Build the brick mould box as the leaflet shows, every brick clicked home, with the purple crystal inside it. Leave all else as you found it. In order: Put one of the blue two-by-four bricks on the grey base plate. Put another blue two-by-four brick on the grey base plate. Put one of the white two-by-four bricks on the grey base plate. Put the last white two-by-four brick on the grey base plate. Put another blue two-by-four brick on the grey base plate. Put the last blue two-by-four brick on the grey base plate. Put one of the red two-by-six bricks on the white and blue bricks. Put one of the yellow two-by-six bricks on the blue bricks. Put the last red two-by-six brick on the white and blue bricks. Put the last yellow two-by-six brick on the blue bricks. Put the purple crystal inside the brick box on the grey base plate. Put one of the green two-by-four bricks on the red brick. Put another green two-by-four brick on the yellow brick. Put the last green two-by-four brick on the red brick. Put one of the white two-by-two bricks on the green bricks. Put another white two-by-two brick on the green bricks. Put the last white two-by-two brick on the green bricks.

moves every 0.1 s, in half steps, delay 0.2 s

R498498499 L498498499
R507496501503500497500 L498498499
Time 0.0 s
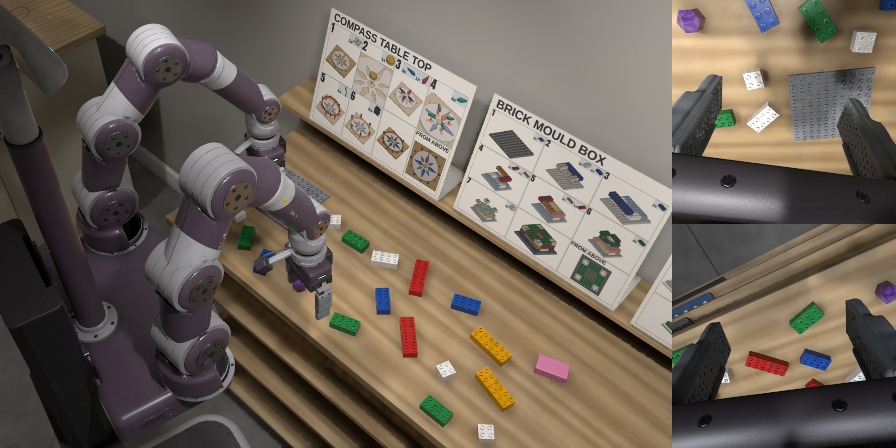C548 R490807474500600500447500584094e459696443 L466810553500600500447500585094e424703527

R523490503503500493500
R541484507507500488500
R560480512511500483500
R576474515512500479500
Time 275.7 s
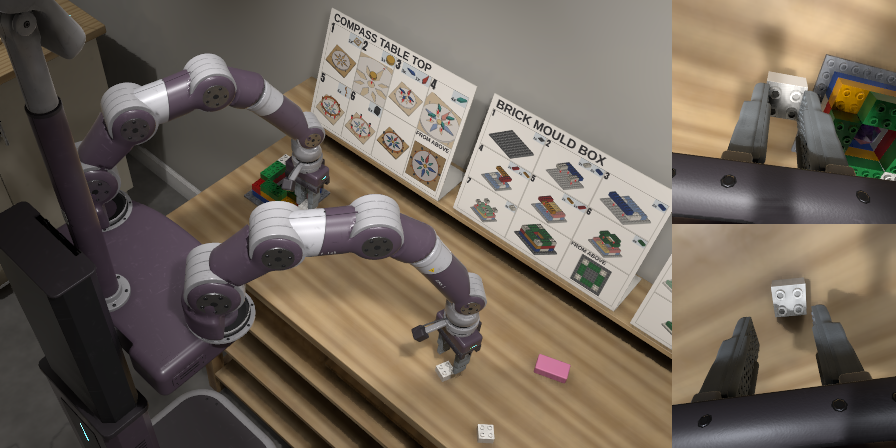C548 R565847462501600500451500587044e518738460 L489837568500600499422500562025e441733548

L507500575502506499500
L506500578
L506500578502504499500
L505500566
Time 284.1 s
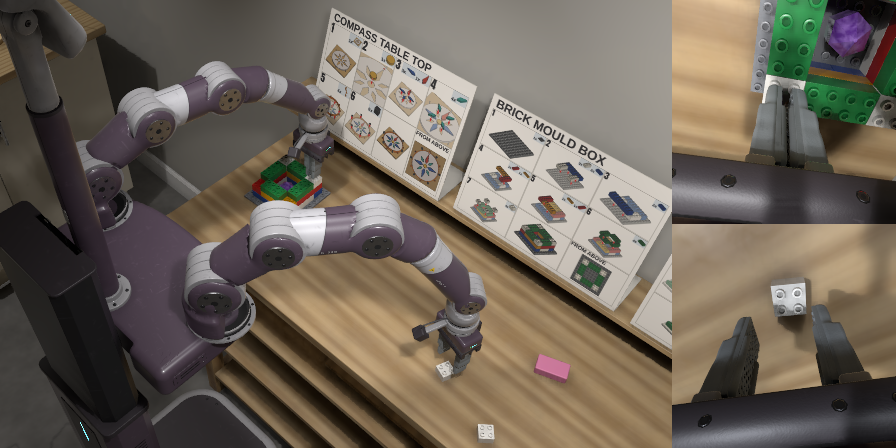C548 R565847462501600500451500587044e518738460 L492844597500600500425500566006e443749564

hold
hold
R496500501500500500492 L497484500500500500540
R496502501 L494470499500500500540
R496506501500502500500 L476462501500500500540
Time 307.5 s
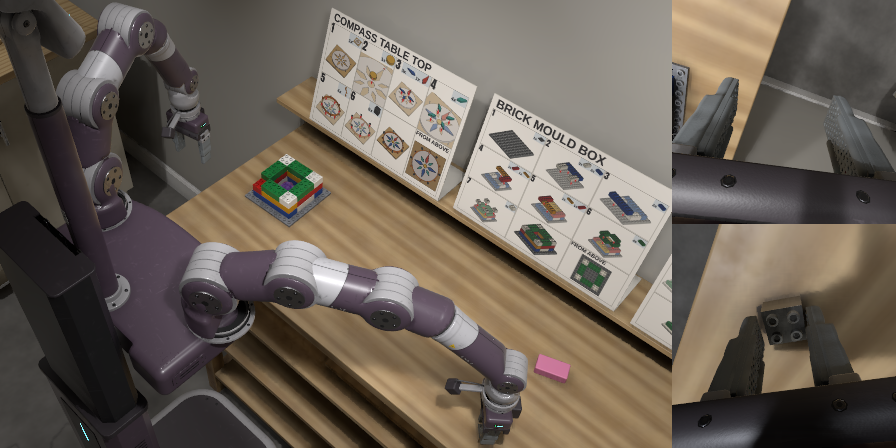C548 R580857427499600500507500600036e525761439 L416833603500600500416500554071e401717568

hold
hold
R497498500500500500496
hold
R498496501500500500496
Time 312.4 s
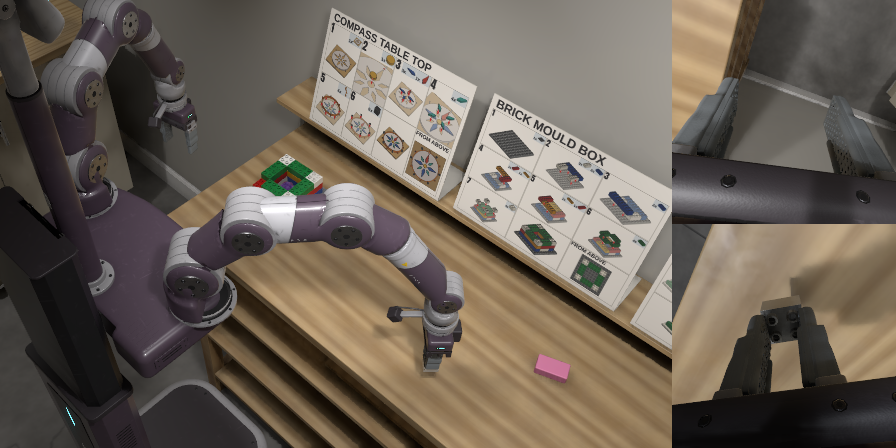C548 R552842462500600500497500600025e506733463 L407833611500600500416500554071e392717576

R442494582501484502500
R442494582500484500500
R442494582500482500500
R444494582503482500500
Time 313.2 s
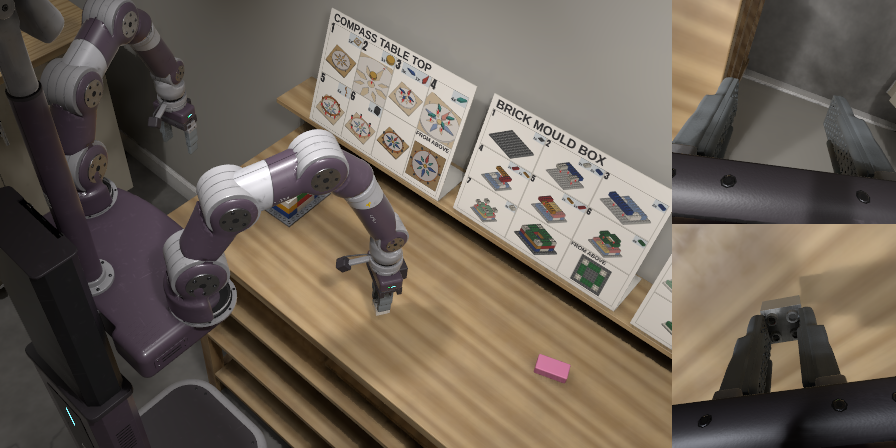C548 R528840496501600499473501596025e493724484 L407833612500600500416500554071e392717576

R443494581501482502500
R443494581501482502500
R442494579503484500500
R442494579503484500500
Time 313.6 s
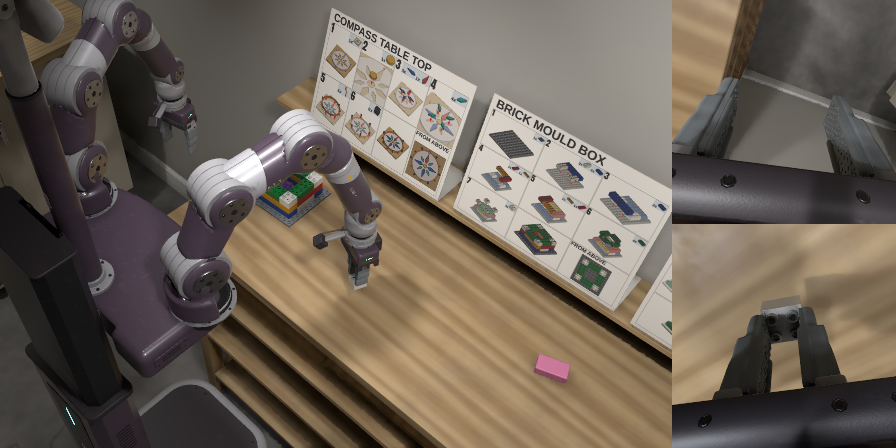C548 R516839513500600499460501592025e486722495 L407833612500600500416500554071e392717576

R440494580501482502500
R440492583501482502500
R442494582503482500500
R443496581503484500500
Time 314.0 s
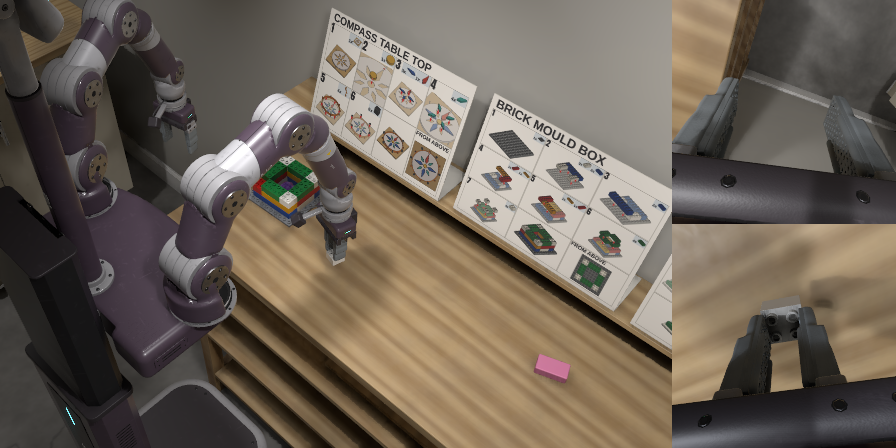C548 R503838530500600499449501586025e478722504 L407833612500600500416500554071e392717576

R445496580501484502500
R443494581501482502500
R443496581501482502500
R442498579501484502500
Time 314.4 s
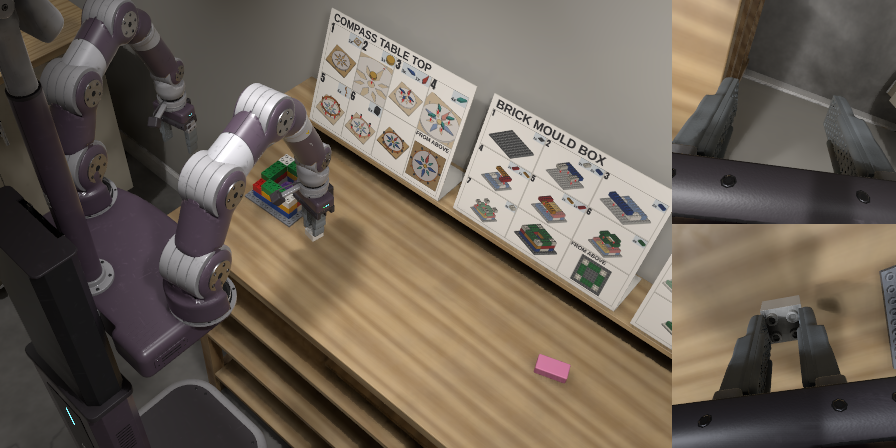C548 R491837547501600499439501579025e470723514 L407833612500600500416500554071e392717576

R442498579503482500500
R442498579503484500500
R443498581501490502500
R446498584501494502500
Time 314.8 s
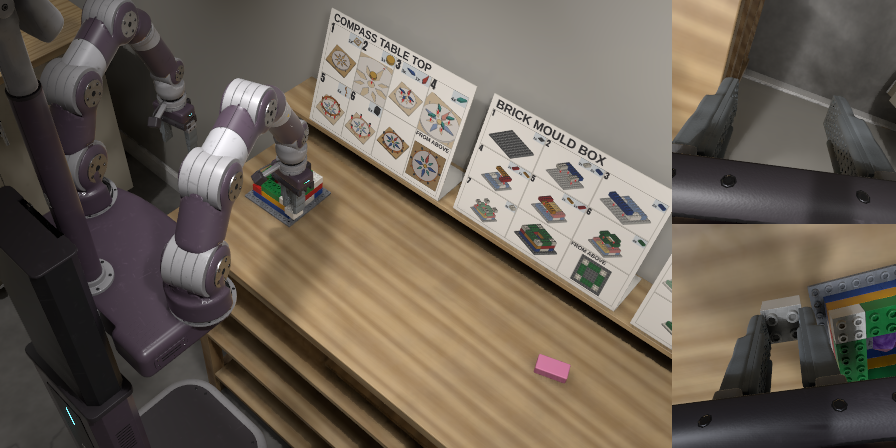C548 R479837564501600499429501571025e462727522 L407833612500600500416500554071e392717576

R446498584
R446498578
R452498566
R463500553
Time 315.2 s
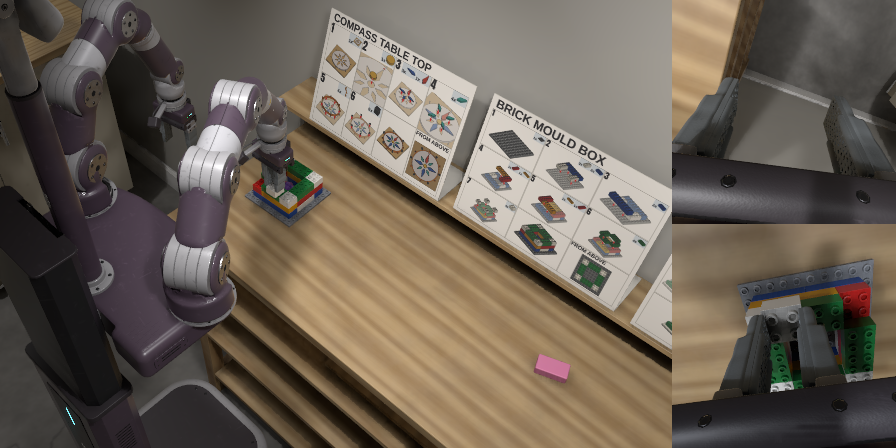C548 R467837582500600499426501567025e455734531 L407833612500600500416500554071e392717576

R475508537
R485516519
R492512506
hold
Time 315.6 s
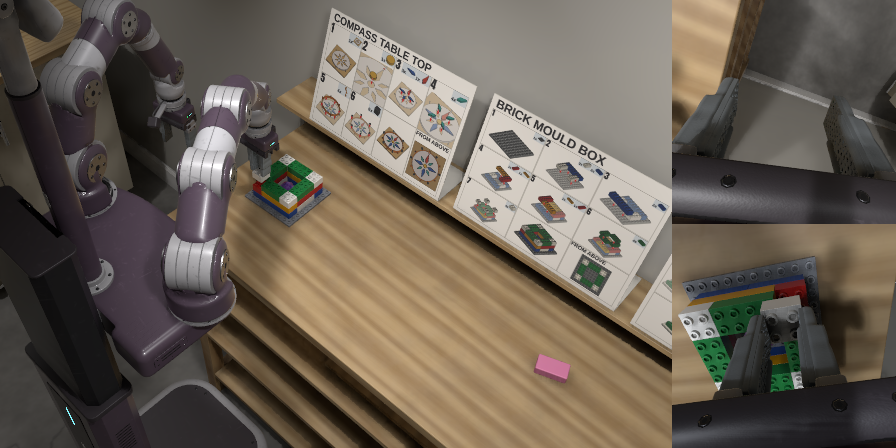C548 R458838593500600499426501567025e450742536 L407833612500600500416500554071e392717576

hold
R500498497
hold
hold
hold
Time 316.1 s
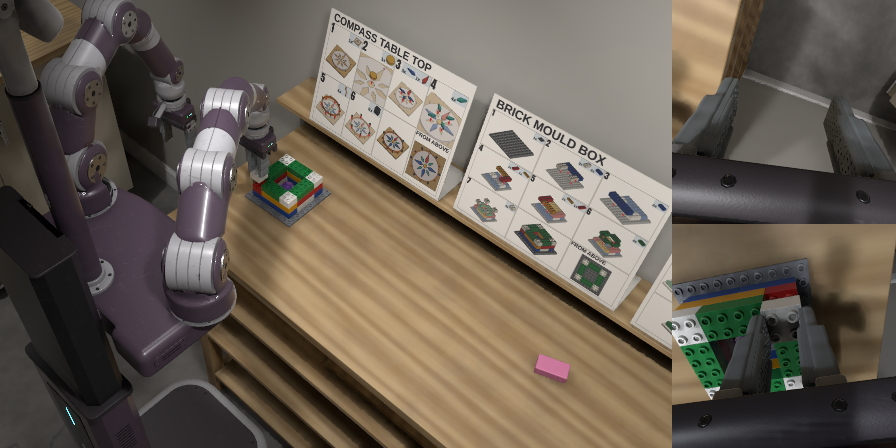C548 R457839595500600500426500567025e450744537 L407833612500600500416500554071e392717576

R502498496
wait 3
R500500497
hold
R499500498
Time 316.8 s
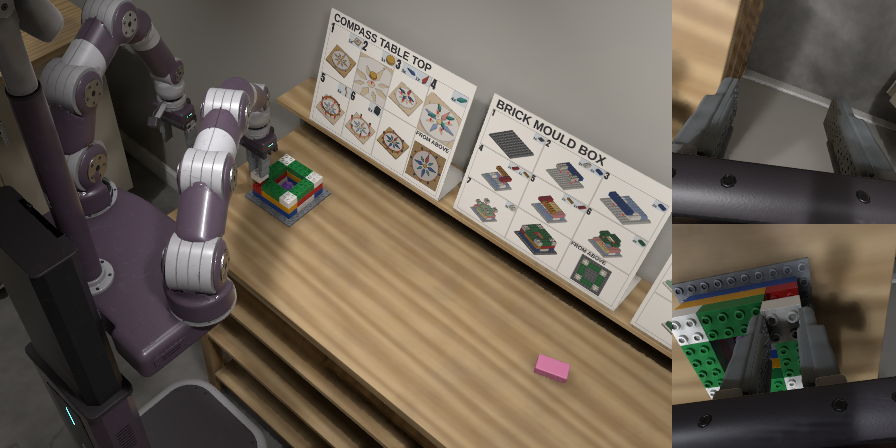C548 R458839595500600499426500567025e450744537 L407833612500600500416500554071e392717576

R500502500
R500504500
R502506499
R502508496
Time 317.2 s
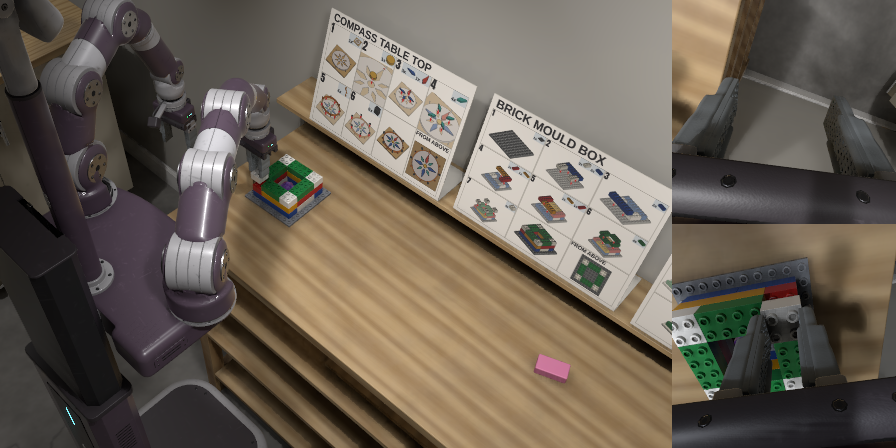C548 R458840595500600499426501567025e450744538 L407833612500600500416500554071e392717576

R502510496
R499510496
R498510497
R499508498
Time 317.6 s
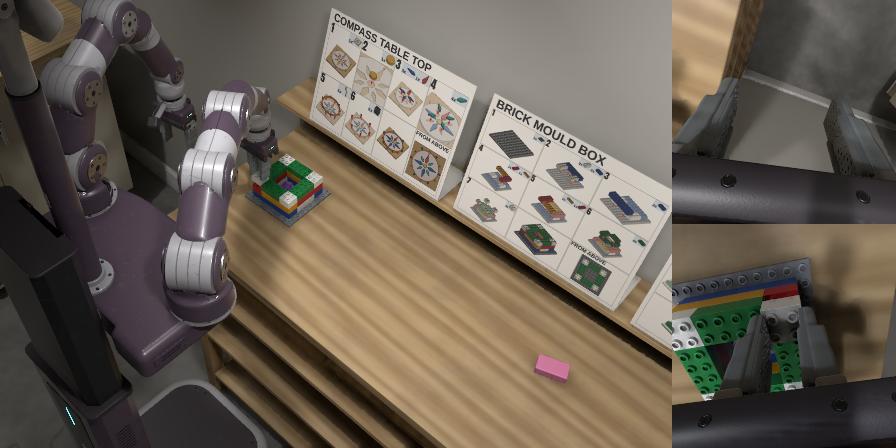C548 R458842595500600499426500567025e450746538 L407833612500600500416500554071e392717576

hold
hold
R500498497
hold
hold
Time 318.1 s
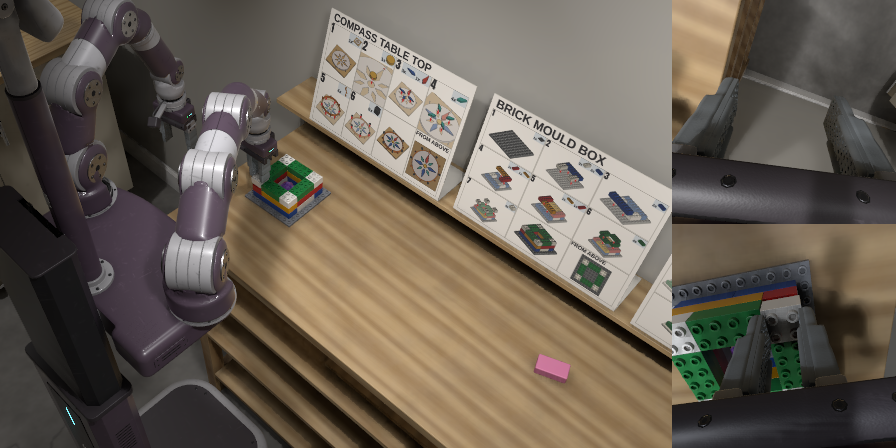C548 R458844595500600499426500567025e450747538 L407833612500600500416500554071e392717576

R500498497
R502500496
R502502496
R502502496
hold
R500500497
R500502497
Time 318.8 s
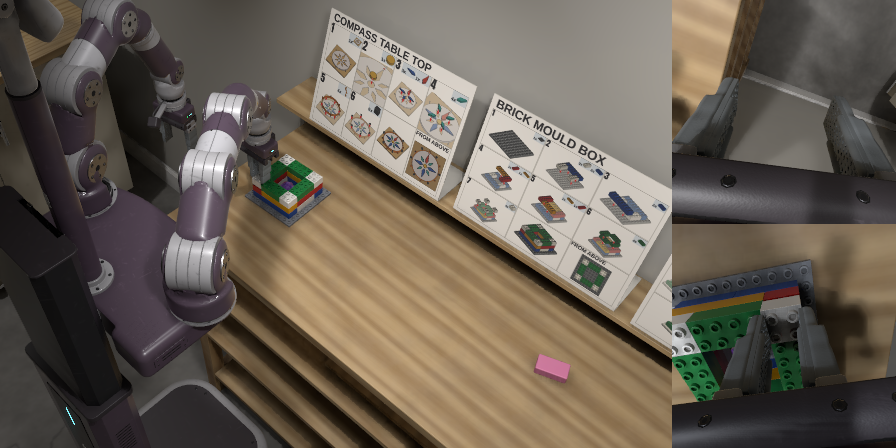C548 R458845595500600500426500567025e450748538 L407833612500600500416500554071e392717576

R500502497
hold
hold
R502500496500500500515
R502500496500500500506
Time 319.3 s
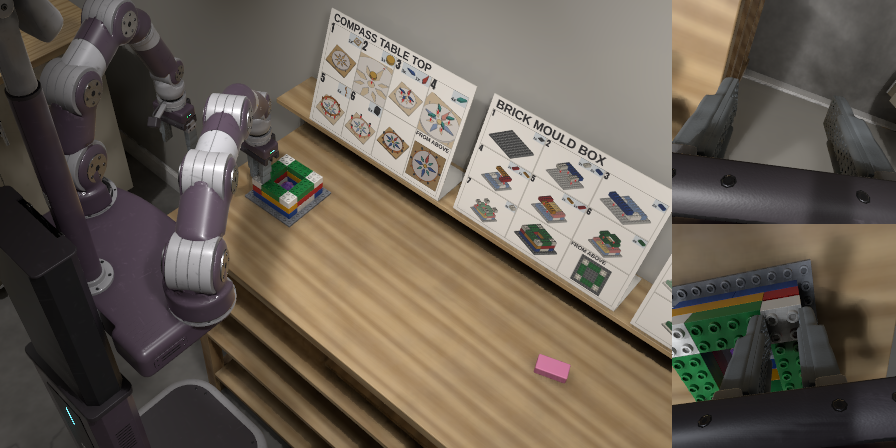C548 R458845595500600500426500567025e450748539 L407833612500600500416500554071e392717576

hold
hold
R498498497
hold
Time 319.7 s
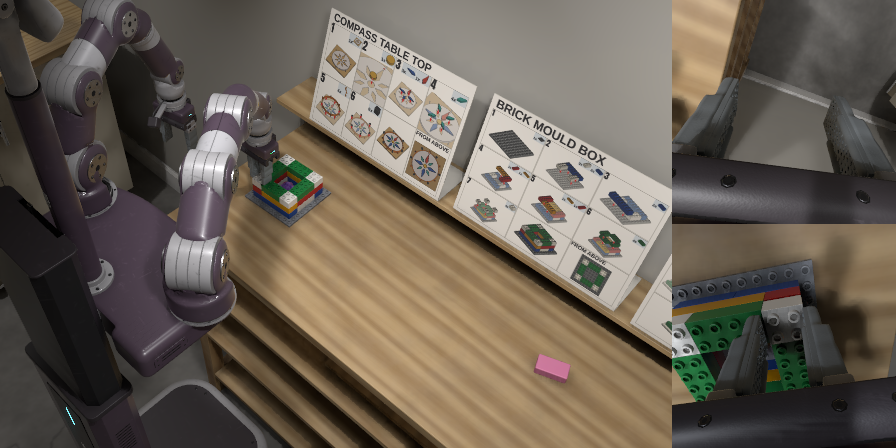C548 R459845595500600499426500567031e450748539 L407833612500600500416500554071e392717576

hold
R500494497
R500490497
R500488497
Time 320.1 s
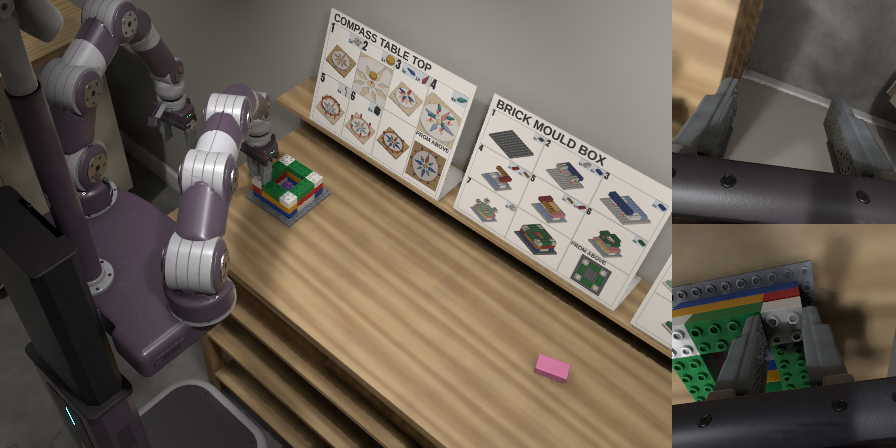C548 R458845595500600499426500567031e450748539 L407833612500600500416500554071e392717576

R500488497
hold
R500496497
hold
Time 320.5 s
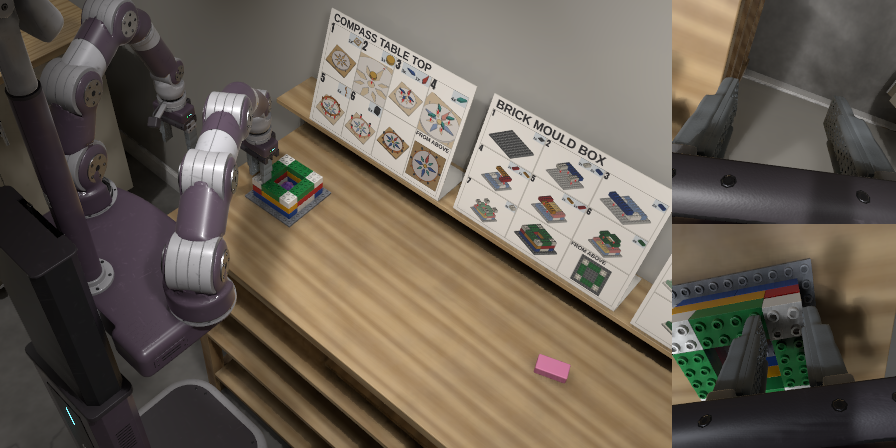C548 R458843595500600500426500567031e450747538 L407833612500600500416500554071e392717576

hold
R500498497500500500477
hold
hold
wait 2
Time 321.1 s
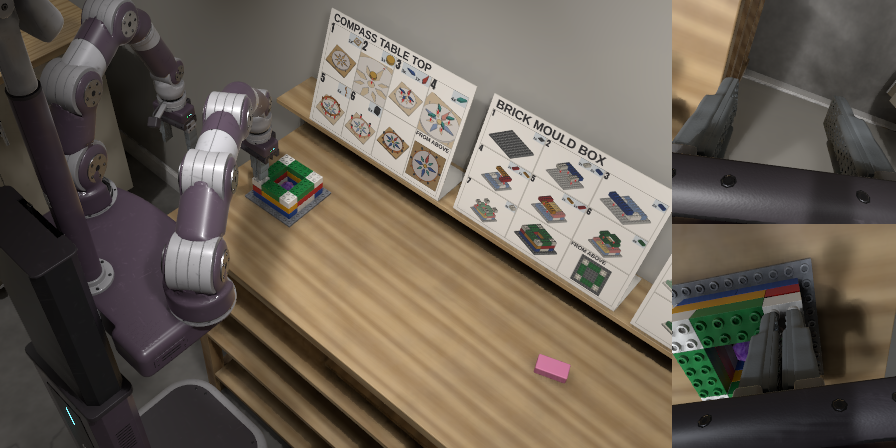C548 R458843595500600499426501567006e450747538 L407833612500600500416500554071e392717576

hold
R500500500
R500502500
R500504500
R500504497
hold
